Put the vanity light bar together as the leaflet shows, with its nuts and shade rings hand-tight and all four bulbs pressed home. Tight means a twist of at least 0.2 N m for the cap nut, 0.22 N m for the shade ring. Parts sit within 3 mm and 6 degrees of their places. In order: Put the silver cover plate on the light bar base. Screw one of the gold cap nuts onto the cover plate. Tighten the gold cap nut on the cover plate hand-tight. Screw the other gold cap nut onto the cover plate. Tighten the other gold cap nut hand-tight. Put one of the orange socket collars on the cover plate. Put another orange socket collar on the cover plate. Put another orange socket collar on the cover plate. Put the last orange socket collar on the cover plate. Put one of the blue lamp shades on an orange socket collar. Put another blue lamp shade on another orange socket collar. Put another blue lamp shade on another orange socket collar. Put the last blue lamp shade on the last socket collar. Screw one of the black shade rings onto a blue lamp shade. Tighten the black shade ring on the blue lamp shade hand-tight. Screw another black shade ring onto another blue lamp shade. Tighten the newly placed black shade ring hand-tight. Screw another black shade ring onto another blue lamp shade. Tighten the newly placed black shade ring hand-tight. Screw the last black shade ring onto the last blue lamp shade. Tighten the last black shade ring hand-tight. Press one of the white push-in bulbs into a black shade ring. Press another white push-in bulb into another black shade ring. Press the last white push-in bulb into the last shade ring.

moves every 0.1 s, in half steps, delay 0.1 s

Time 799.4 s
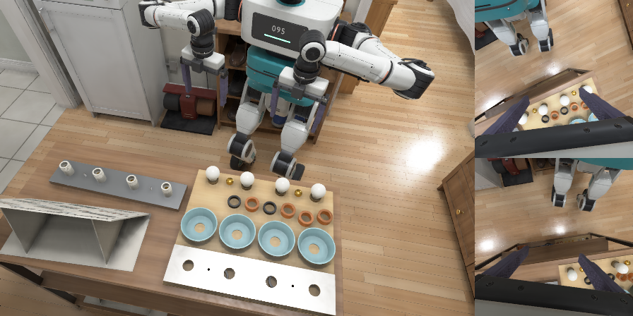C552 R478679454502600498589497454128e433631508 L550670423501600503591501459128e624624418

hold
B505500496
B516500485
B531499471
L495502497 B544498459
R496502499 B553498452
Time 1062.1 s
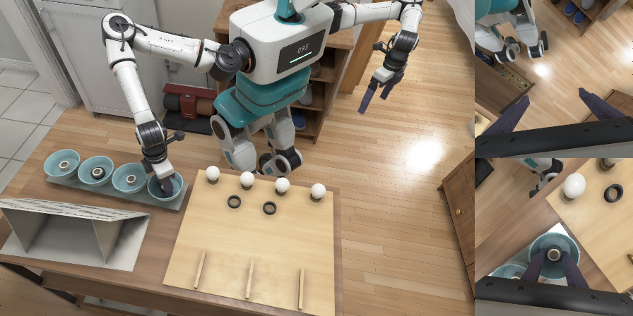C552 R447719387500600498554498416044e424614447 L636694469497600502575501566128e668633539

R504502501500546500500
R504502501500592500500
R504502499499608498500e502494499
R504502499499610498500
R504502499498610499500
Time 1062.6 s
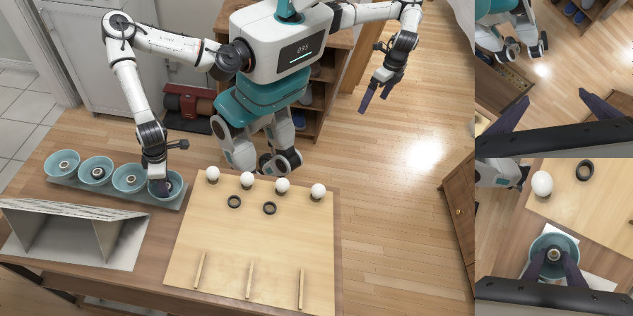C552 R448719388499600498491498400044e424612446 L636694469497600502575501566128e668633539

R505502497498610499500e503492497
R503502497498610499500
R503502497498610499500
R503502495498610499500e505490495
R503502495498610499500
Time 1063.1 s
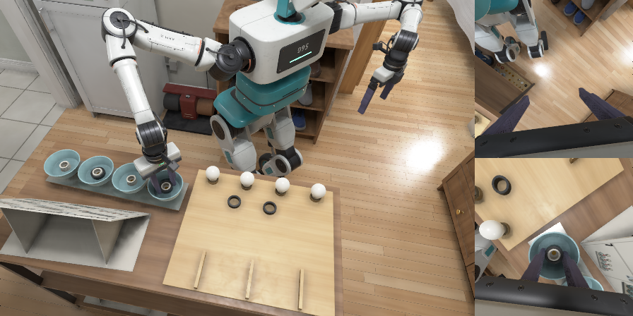C552 R451719388497600500409497458044e426609445 L636695469497600502575501566128e668634539

R502502494498610499500
R502502494498610501500e506488491
R502502494498610501500
R499502496498610501500
R499502496499610502500
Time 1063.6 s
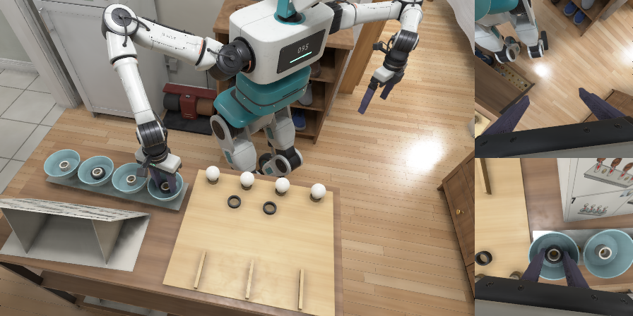C552 R452719386498600502412497548044e427606443 L636694469497600502575501566128e668633539

R499502496499610502500e509486490
R497502495499610502500
R497502497499610502500
R497502497499610502500
R497502497500604500514e512484487
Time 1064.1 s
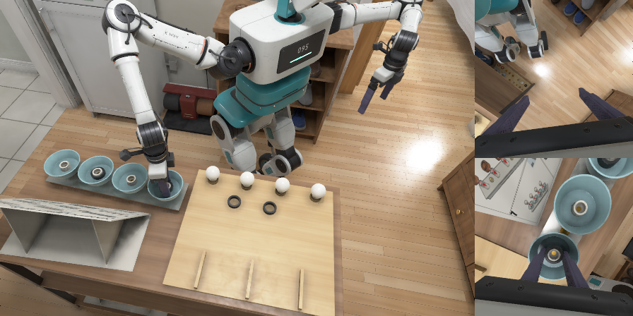C552 R450719384501600502508497600044e432599440 L636695469497600502575501566128e668634539

R497500497500574500510
R498500499501540502500
R500500500501518502500
R500500500
hold
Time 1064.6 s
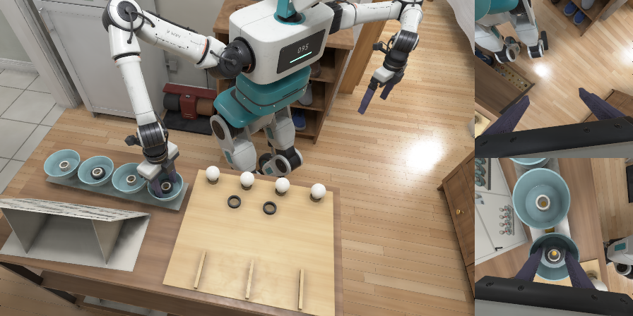C552 R449720384502600502554497584054e433598438 L636695469497600502575501566128e668633539

hold
hold
hold
R500500500500456500500
R500500500500412500500e483520516
R500500500501398498500
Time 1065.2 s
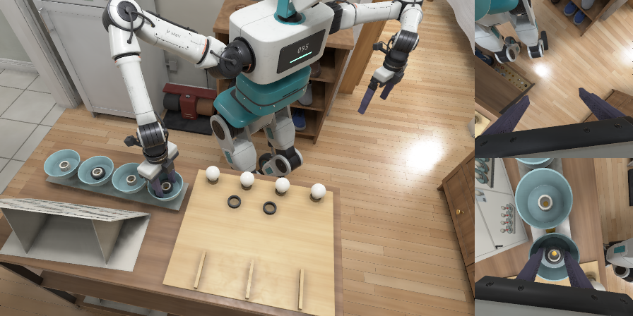C552 R449720384501600502533497594054e431600439 L636695469497600502575501566128e668633539

R500500500500396500500
R500502500500396500500
R500502500500396500500e487520511
R500500500500396500500
R500500500500396500500
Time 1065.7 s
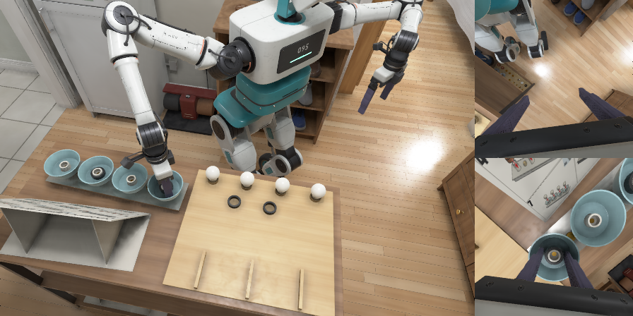C552 R451720384499600503439497579054e428605442 L636694469497600502575501566128e668633539

R500500500500398500500
R500500500500398500500e491516510
R500498500500396500500
R500498500500396500500
R499500502500398500500e494514509
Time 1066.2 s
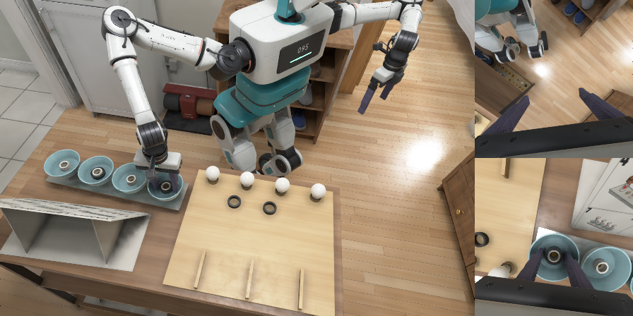C552 R451719386497600500400497491054e426608444 L636695469497600502575501566128e668633539

R500500500500398500500
R500500500500396500500
R500500500500396500500
R500500500500396500500e492516508
R500500500500396500500
